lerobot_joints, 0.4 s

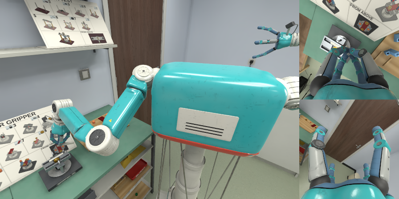R joints 43 56 20 120 -64 74 -90, 363 -235 620, 31 94 -14, 94 -33 -8, 126, tips 0 -73 123, 72 0 123, 0 72 123, -72 0 123. L joints -57 14 74 110 -135 91 -15, -200 671 151, -16 27 -95, 59 80 13, 3, tips 0 7 124, 8 0 123, 0 -9 124, -8 0 123. Torso joints 588. Base. Camera -559 65 668, 85 28 -45, 31 -95 1
{"right_j1.pos": 43.2, "right_j2.pos": 55.9, "right_j3.pos": 20.2, "right_j4.pos": 119.7, "right_j5.pos": -64.1, "right_j6.pos": 73.8, "right_j7.pos": -90.0, "right_grip.pos": 100, "right_thumb_x.pos": 0.0, "right_thumb_y.pos": -72.6, "right_thumb_z.pos": 123.2, "right_index_x.pos": 72.4, "right_index_y.pos": 0.0, "right_index_z.pos": 123.3, "right_middle_x.pos": 0.0, "right_middle_y.pos": 72.4, "right_middle_z.pos": 123.3, "right_ring_x.pos": -72.4, "right_ring_y.pos": 0.0, "right_ring_z.pos": 123.3, "left_j1.pos": -56.7, "left_j2.pos": 13.8, "left_j3.pos": 74.0, "left_j4.pos": 109.7, "left_j5.pos": -134.9, "left_j6.pos": 91.1, "left_j7.pos": -14.5, "left_grip.pos": 2, "left_thumb_x.pos": 0.0, "left_thumb_y.pos": 6.7, "left_thumb_z.pos": 123.6, "left_index_x.pos": 8.3, "left_index_y.pos": 0.0, "left_index_z.pos": 122.9, "left_middle_x.pos": 0.0, "left_middle_y.pos": -9.2, "left_middle_z.pos": 123.7, "left_ring_x.pos": -7.9, "left_ring_y.pos": 0.0, "left_ring_z.pos": 123.2, "t1.pos": 588.1, "forward.pos": 0.0, "left.pos": 0.0, "turn_left.pos": 0.0}

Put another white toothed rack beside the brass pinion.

{"right_j1.pos": 43.0, "right_j2.pos": 55.8, "right_j3.pos": 20.3, "right_j4.pos": 119.8, "right_j5.pos": -64.1, "right_j6.pos": 73.8, "right_j7.pos": -90.1, "right_grip.pos": 100, "right_thumb_x.pos": 0.0, "right_thumb_y.pos": -72.5, "right_thumb_z.pos": 123.2, "right_index_x.pos": 72.3, "right_index_y.pos": 0.0, "right_index_z.pos": 123.3, "right_middle_x.pos": 0.0, "right_middle_y.pos": 72.3, "right_middle_z.pos": 123.3, "right_ring_x.pos": -72.3, "right_ring_y.pos": 0.0, "right_ring_z.pos": 123.3, "left_j1.pos": -59.7, "left_j2.pos": 18.0, "left_j3.pos": 80.9, "left_j4.pos": 86.3, "left_j5.pos": -121.1, "left_j6.pos": 96.5, "left_j7.pos": -21.1, "left_grip.pos": 0, "left_thumb_x.pos": 0.0, "left_thumb_y.pos": -5.9, "left_thumb_z.pos": 116.4, "left_index_x.pos": -7.9, "left_index_y.pos": 0.0, "left_index_z.pos": 113.3, "left_middle_x.pos": 0.0, "left_middle_y.pos": 9.2, "left_middle_z.pos": 113.0, "left_ring_x.pos": 8.5, "left_ring_y.pos": 0.0, "left_ring_z.pos": 112.8, "t1.pos": 589.6, "forward.pos": 0.1, "left.pos": 0.0, "turn_left.pos": 0.0}
